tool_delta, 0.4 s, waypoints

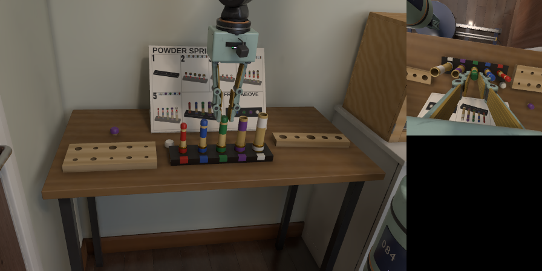R 90 415 897, 1 100 0, -99 0 -17, 25. Base. Camera 1368, 3 48 87, 100 -6 0

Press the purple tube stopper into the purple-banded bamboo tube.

R499501497500499500512 B500500500
